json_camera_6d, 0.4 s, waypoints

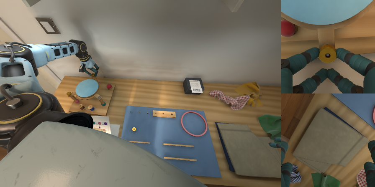R 542 229 367, 0 53 85, -52 -72 46, 112, tips 19 -66 131, 19 66 131, -19 66 131, -19 -66 131. L -342 -152 778, 1 48 88, -98 -16 10, 21, tips 18 18 130, 19 -19 131, -19 -6 131, -19 5 131. Base. Head 29 57. Camera 715, 0 -54 -84
{"right": {"position": [0.542, 0.229, 0.367], "rotation": [-0.852, 0.442, -0.280, -0.523, -0.720, 0.455], "gripper": 0.112, "thumb": [0.019, -0.066, 0.131], "index": [0.019, 0.066, 0.131], "middle": [-0.019, 0.066, 0.131], "ring": [-0.019, -0.066, 0.131]}, "left": {"position": [-0.342, -0.152, 0.778], "rotation": [-0.186, 0.864, -0.467, -0.982, -0.158, 0.100], "gripper": 0.021, "thumb": [0.018, 0.018, 0.130], "index": [0.019, -0.019, 0.131], "middle": [-0.019, -0.006, 0.131], "ring": [-0.019, 0.005, 0.131]}, "base": [0.000, 0.000, 0.000], "head": [0.500, 1.000]}

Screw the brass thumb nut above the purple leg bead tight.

{"right": {"position": [0.542, 0.229, 0.367], "rotation": [-0.852, 0.443, -0.279, -0.523, -0.720, 0.455], "gripper": 0.112, "thumb": [0.019, -0.066, 0.131], "index": [0.019, 0.066, 0.131], "middle": [-0.019, 0.066, 0.131], "ring": [-0.019, -0.066, 0.131]}, "left": {"position": [-0.332, -0.145, 0.775], "rotation": [-0.759, 0.584, -0.288, -0.649, -0.642, 0.409], "gripper": 0.006, "thumb": [0.018, 0.009, 0.128], "index": [0.019, -0.004, 0.126], "middle": [-0.019, 0.007, 0.124], "ring": [-0.019, -0.010, 0.124]}, "base": [0.000, 0.000, 0.000], "head": [0.499, 0.998]}
